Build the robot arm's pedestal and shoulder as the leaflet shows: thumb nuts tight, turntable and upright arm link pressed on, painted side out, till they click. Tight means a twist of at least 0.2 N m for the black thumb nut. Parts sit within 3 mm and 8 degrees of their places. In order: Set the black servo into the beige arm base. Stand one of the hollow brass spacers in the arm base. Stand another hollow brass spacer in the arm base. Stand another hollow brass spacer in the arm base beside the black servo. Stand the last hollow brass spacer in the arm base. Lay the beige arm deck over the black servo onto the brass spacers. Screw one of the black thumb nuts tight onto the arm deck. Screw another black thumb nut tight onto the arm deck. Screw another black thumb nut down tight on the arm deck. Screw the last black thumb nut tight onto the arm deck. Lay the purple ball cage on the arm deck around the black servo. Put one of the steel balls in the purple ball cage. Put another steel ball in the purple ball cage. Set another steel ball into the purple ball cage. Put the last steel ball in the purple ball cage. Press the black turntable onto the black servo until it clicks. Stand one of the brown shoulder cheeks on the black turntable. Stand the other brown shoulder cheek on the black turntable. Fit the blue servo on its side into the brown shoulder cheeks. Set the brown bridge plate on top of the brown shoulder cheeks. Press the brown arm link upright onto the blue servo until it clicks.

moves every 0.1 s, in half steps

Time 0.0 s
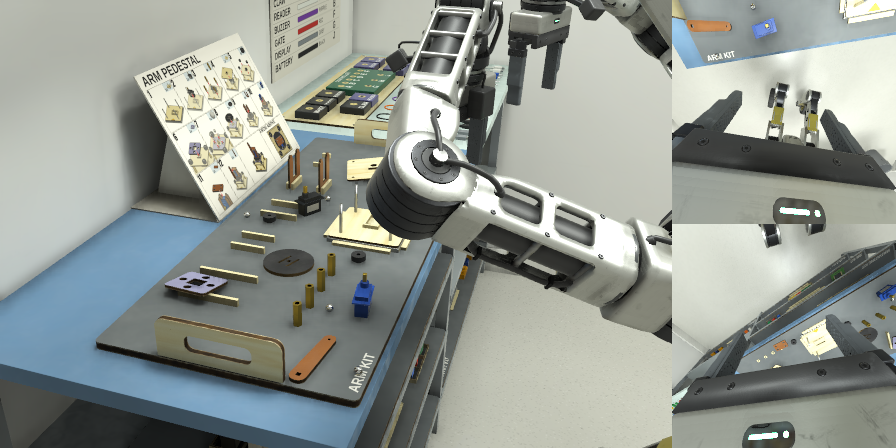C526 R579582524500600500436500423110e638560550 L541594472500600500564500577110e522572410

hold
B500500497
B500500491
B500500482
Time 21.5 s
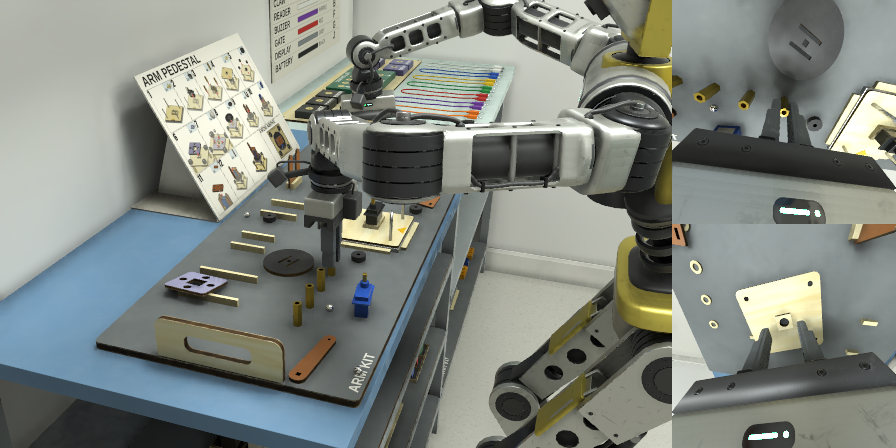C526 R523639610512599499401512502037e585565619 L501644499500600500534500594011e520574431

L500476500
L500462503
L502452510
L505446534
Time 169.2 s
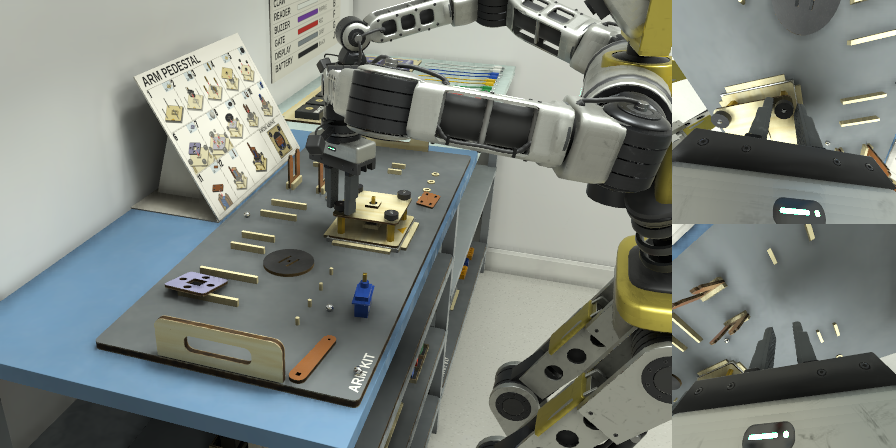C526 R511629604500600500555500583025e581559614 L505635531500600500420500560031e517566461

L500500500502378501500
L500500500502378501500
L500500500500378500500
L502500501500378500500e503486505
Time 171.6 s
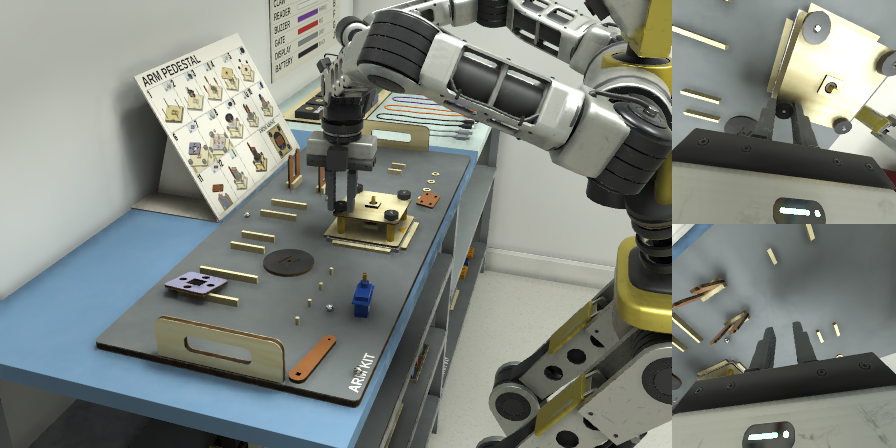C526 R511629604500600500555500583025e581559614 L505635531500600500596500471022e521553466

L500500500500610500500
L500500500500620500500
L500500500500622500500
L500500500500622500500e494516495
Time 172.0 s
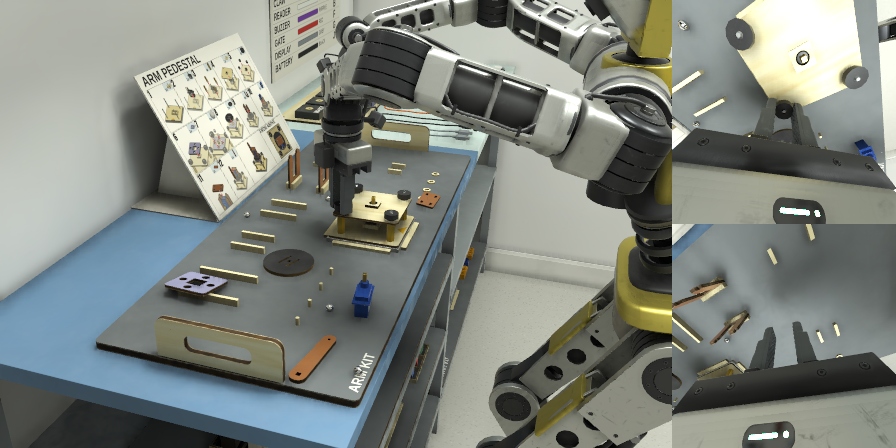C526 R511629604500600500555500583025e581559614 L505635531500600500542500409022e519557464

L500500500500622500500
L500500500500620500500
L500500500500620500500
L500500500500622500500
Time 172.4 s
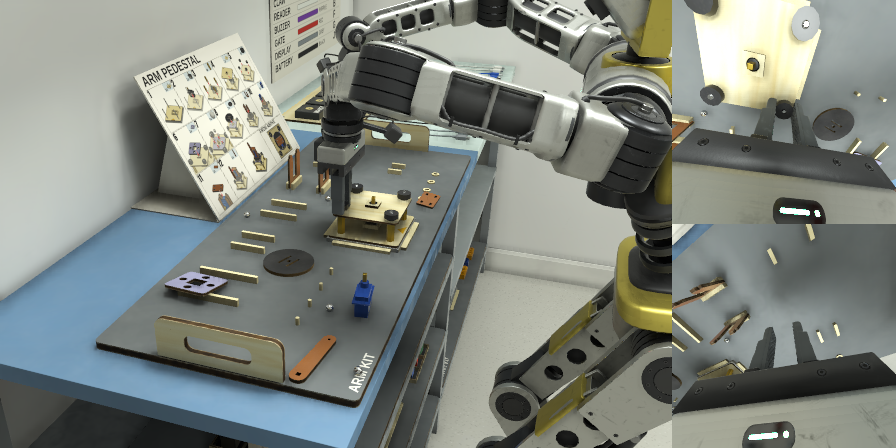C526 R511629604500600500555500583025e581559614 L505635531500600500456500410022e518561463

L500500500500622500500e497510497
L500500500500622500500
L500500500500622500500
L500500500500622500500
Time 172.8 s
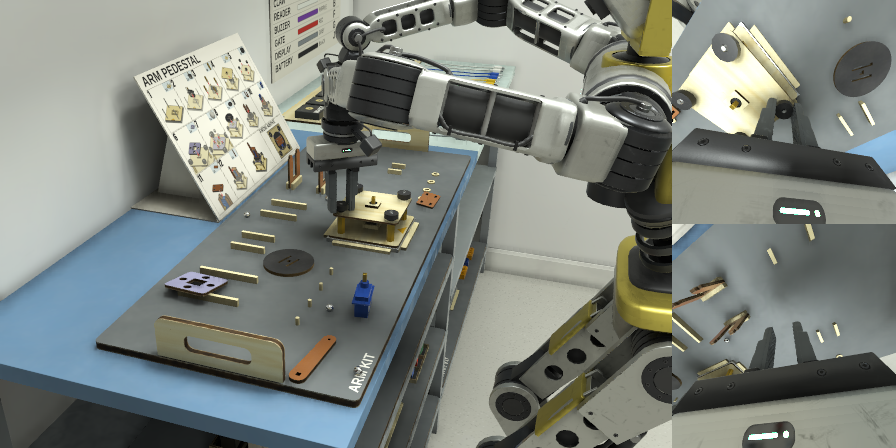C526 R511629604500600500555500583025e581559614 L505635531500600500402500478022e517564462

L500500500500622500500
L500500500500622500500e498508499
L502500501500622500500
L502500501500622500500
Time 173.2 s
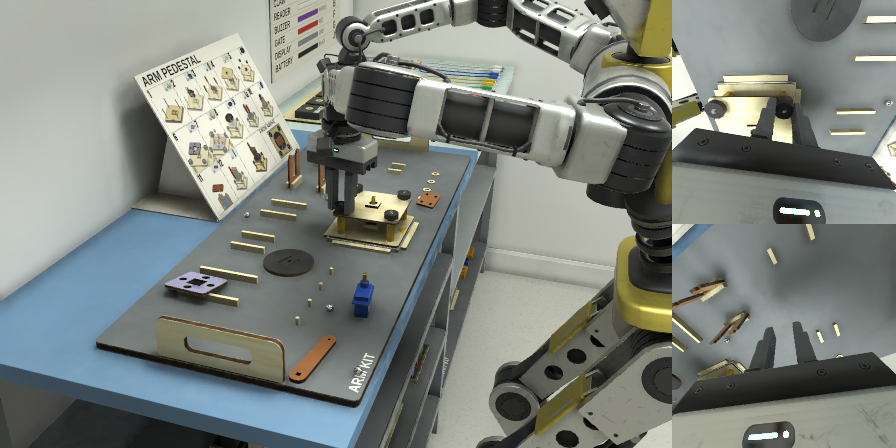C526 R511629604500600500555500583025e581559614 L505635531499600500422499562022e517566461

L502500501500622500500
L500500500500622500500
L500500500498620499500e500506497
L500500500500620500500
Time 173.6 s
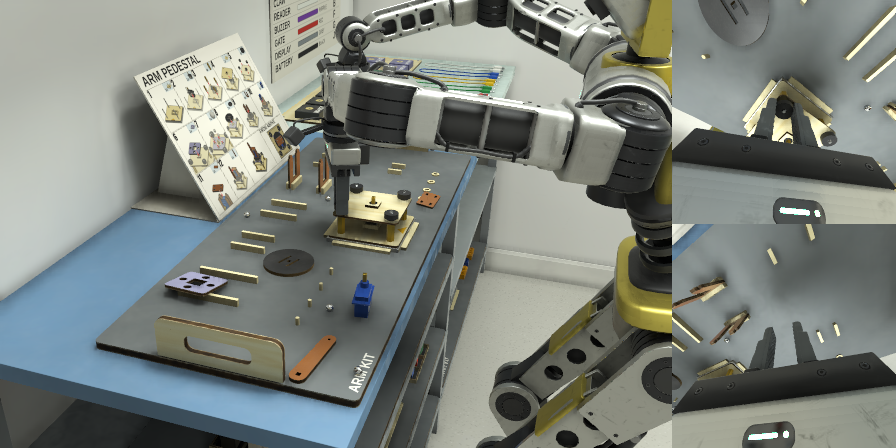C526 R511629604500600500555500583025e581559614 L505635531500600500489500599022e516568460

L502500501500622500500
L500500500500622500500
L500500500500618500500
L500500500499602502500e500500500
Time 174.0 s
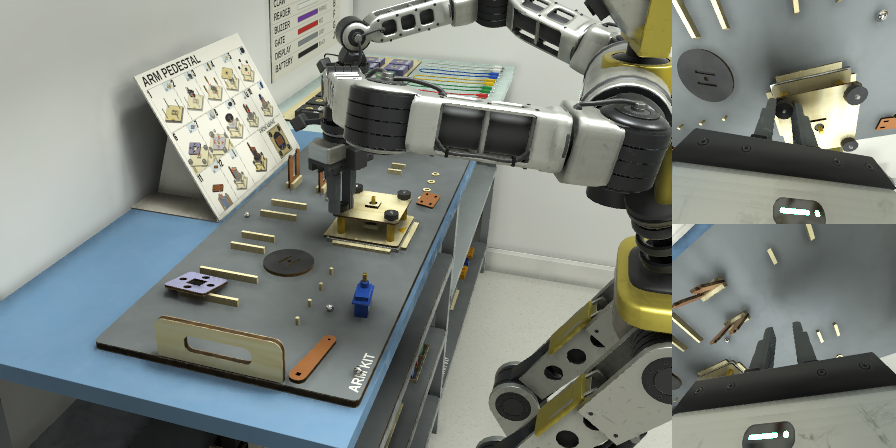C526 R511629604500600500555500583025e581559614 L505635531500600500577500564022e516571460

L500500500499576502514
L500500500500516500509
L500500500500456500500
L500500500500412500500
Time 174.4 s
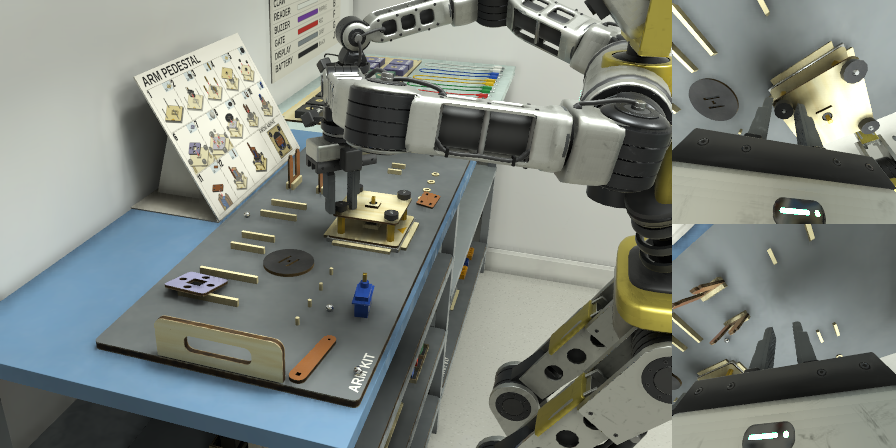C526 R511629604500600500555500583025e581559614 L505635531500600500586500551031e516571460

L500500500499390502500
L500500500500380500500e502486504
L500500500500378500500
L500500500500378500500
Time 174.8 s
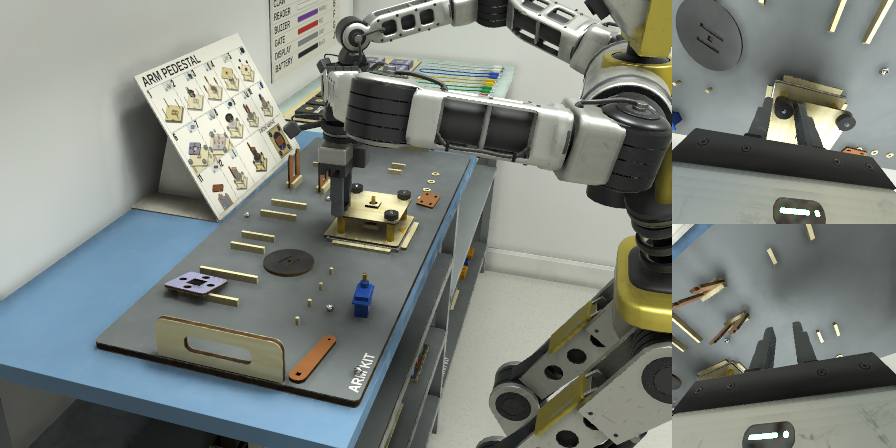C526 R511629604500600500555500583025e581559614 L505635531500600500519500598031e517568461

L500500500500378500500
L500500500500378500500
L500500500500378500500
L500500500500378500500e503484503
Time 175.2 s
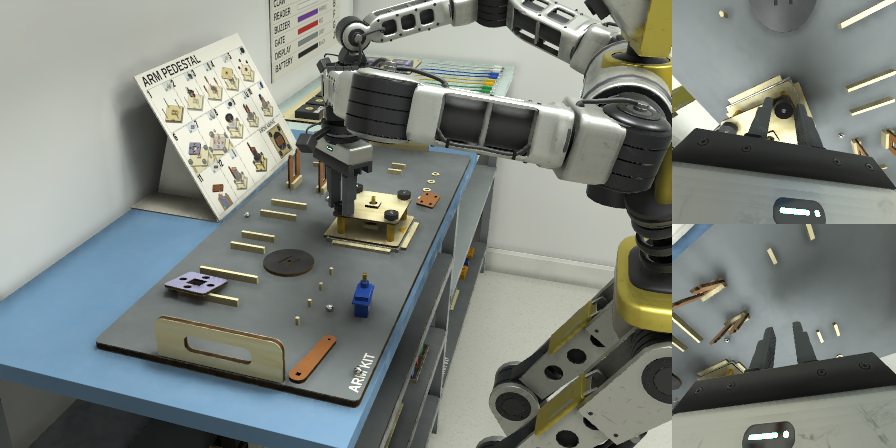C526 R511629604500600500555500583025e581559614 L505635531500600500435500576031e517567461

L500500500500378500500
L500500500500380500500
L500500500500380500500
L500500500500378500500
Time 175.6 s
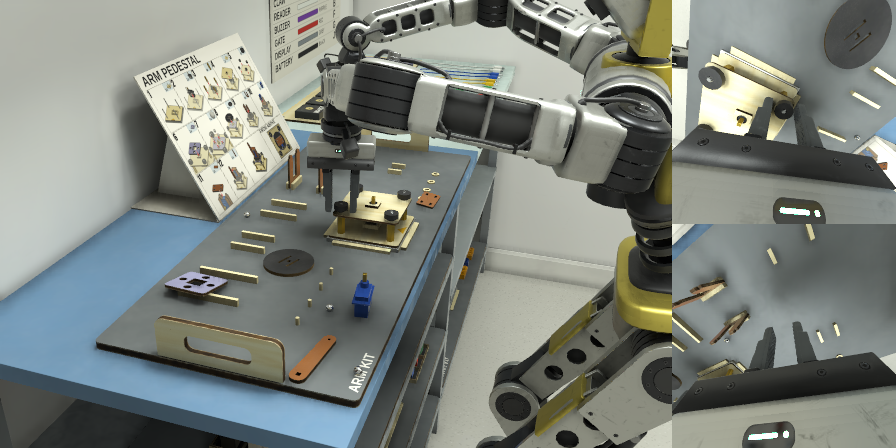C526 R511629604500600500555500583025e581559614 L505635531500600500400500509031e517564462

L500500500500378500500
L500500500500378500500e505482504
L500500500500378500500
L500498500499378502500
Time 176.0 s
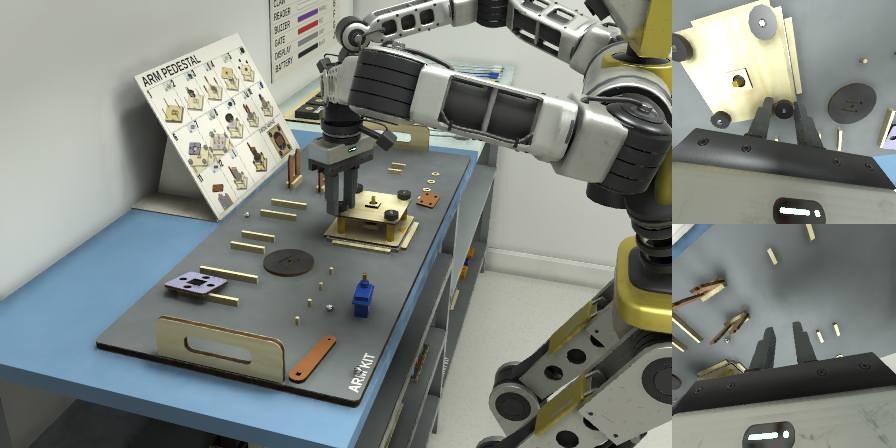C526 R511629604500600500555500583025e581559614 L505635531500600500431500428031e518561462

L501500498500380500500
L500500500500380500500
L500500500500378500500
L500500500500378500500e506478511
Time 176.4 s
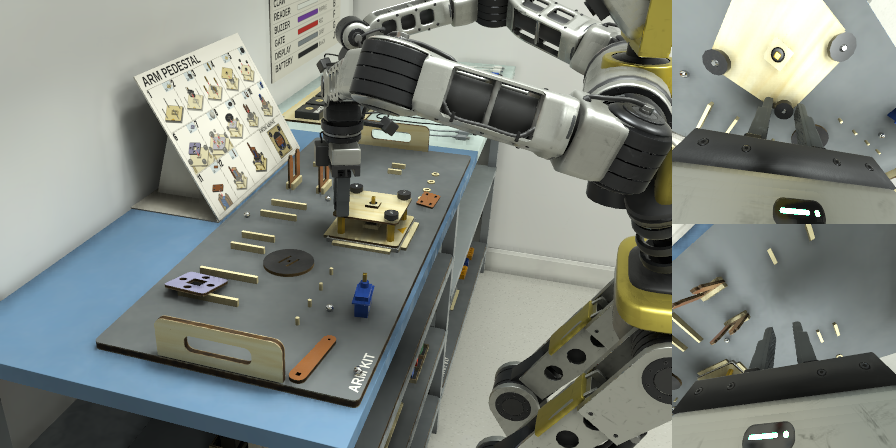C526 R511629604500600500555500583025e581559614 L505635531500600500524500403031e519559463

L500500500500378500500
L500500500500378500500
L500500500500382500500
L500500500500398500500
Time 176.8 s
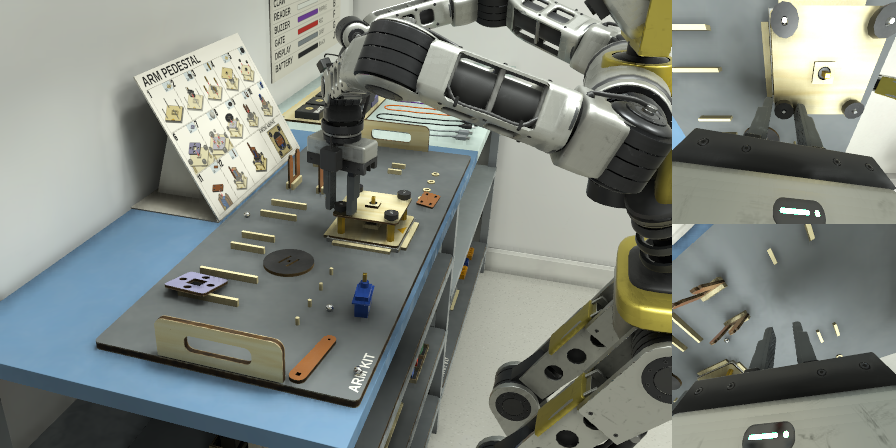C526 R511629604500600500555500583025e581559614 L505635531500600500590500457031e520554465

L500500500500422500500
L500500500500456500500
L500500500500484500500
L500500500
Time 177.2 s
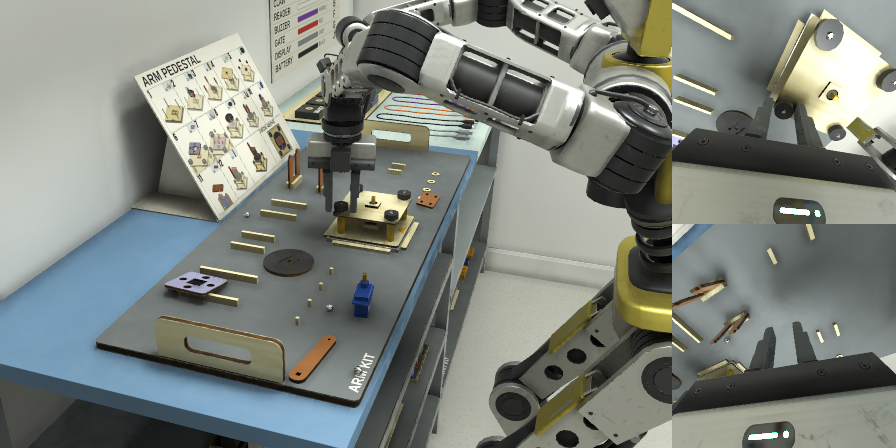C526 R511629604500600500555500583025e581559614 L505635531500600500600500493031e521552466

hold
L500500500500506500483
L500500500500530500500
L500500500500560500500
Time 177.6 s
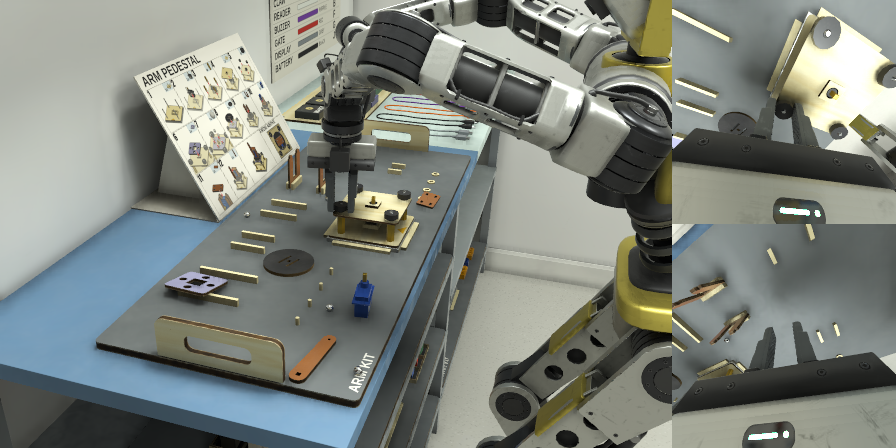C526 R511629604500600500555500583025e581559614 L505635531499600500599501484024e521553466

L500500500500590500500
L500500500500610500500
L500500500500620500500
L500500500500622500500
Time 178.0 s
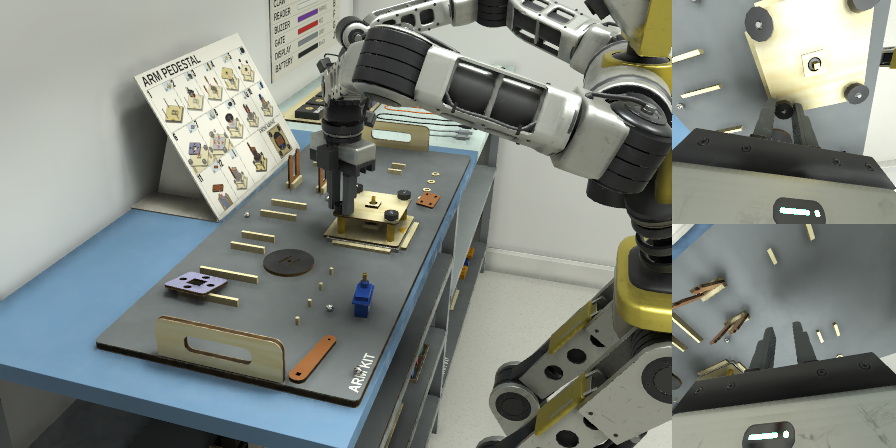C526 R511629604500600500555500583025e581559614 L505635531500600500561501421023e519557464

L500500500500622500500e495514496
L500500500500622500500
L500500500500622500500
L500500500500620500500
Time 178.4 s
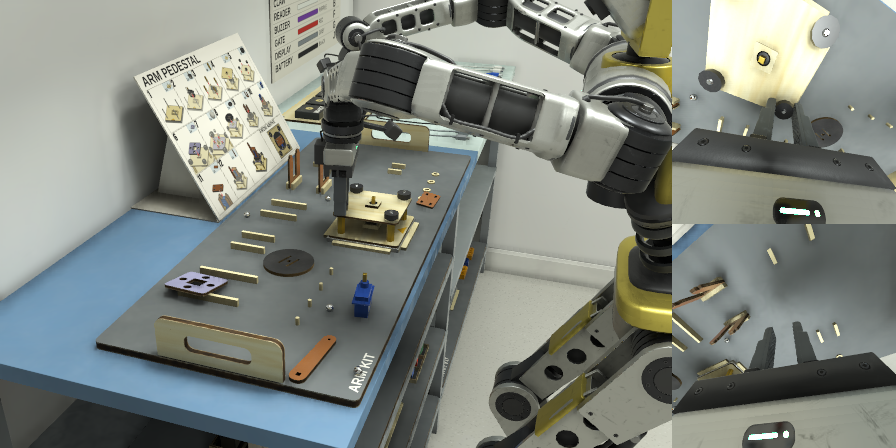C526 R511629604500600500555500583025e581559614 L505635531500600500476500403023e518560463

L500500500500620500500
L500500500500622500500
L500500500500622500500e498508499
L500500500499622502500
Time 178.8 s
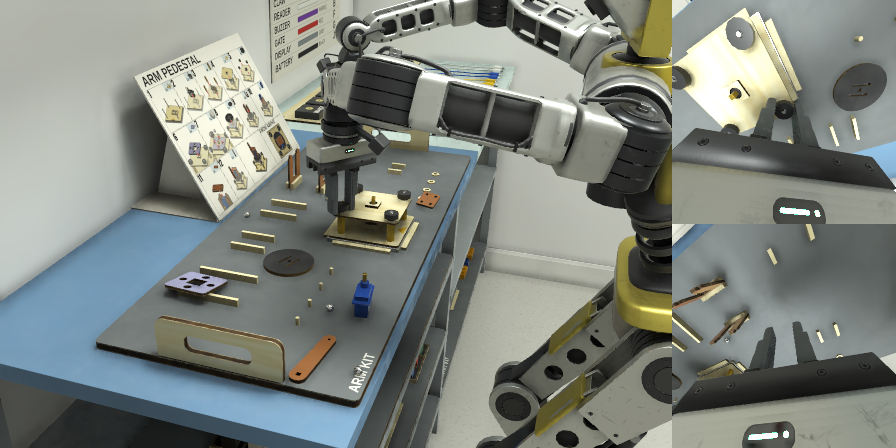C526 R511629604500600500555500583025e581559614 L505635531500600500410500457023e517564462

L500500500500622500500
L500500500500622500500
L500500500500622500500
L500500500500622500500
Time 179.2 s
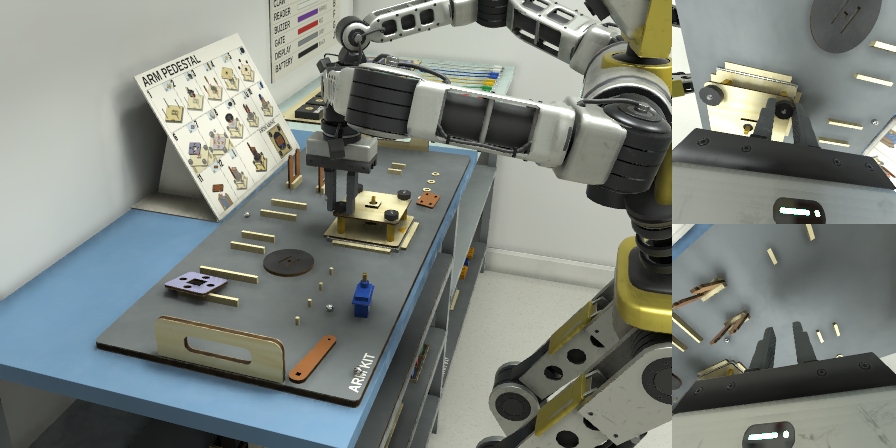C526 R511629604500600500555500583025e581559614 L505635531500600500410500544023e517566461

L500500500500622500500e499504502
L500500500500622500500
L500500500500622500500
L500500500500620500500
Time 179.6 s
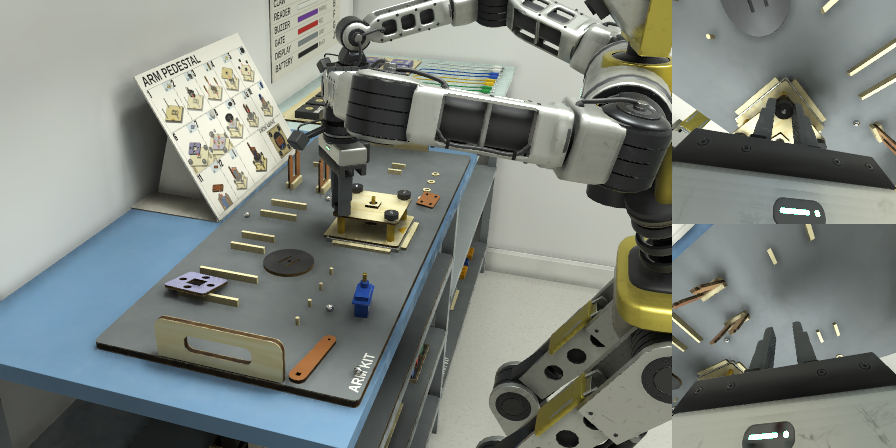C526 R511629604500600500555500583025e581559614 L505636531500600500478500597023e517568461

L500500500500620500500
L500500500500622500500
L500500500500622500500e500504497
L500500500500618500500
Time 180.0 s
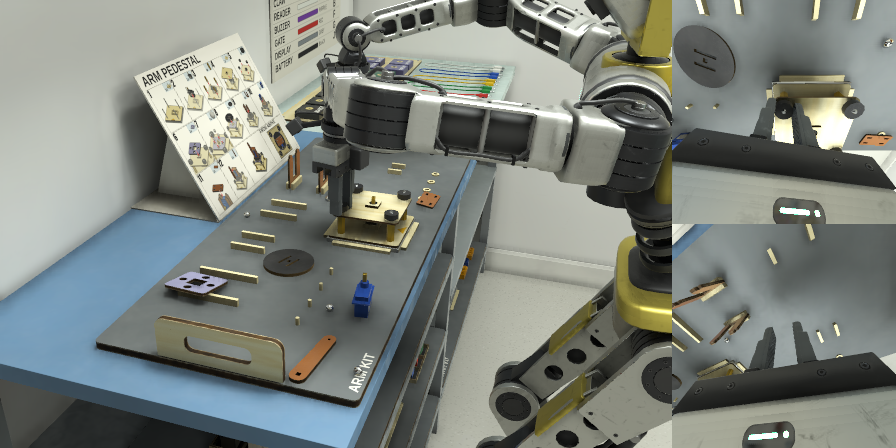C526 R511629604500600500555500583025e581559614 L505636531500600500562500579023e516570460

L500500500500602500500
L500500500500574500515
L500500500500516500507
L500500500500456500500
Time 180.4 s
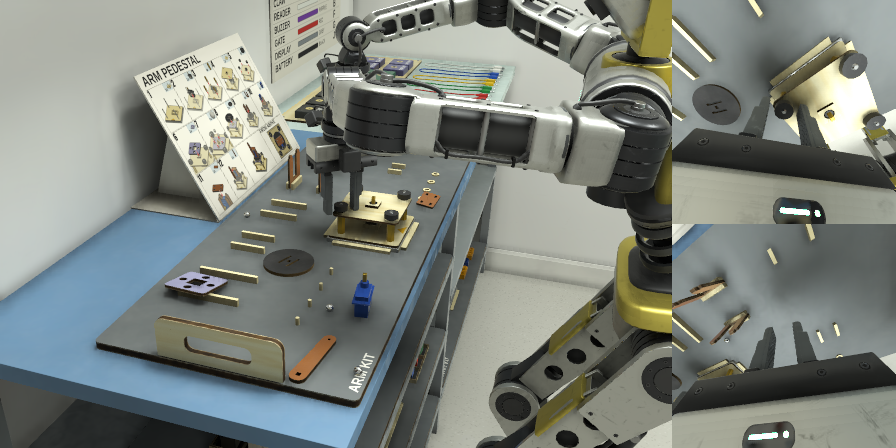C526 R511629604500600500555500583025e581559614 L505636531500600500592500540033e516571460

L500500500500412500500
L502500501500390500500e502488501
L502500501500380500500
L500500500500378500500
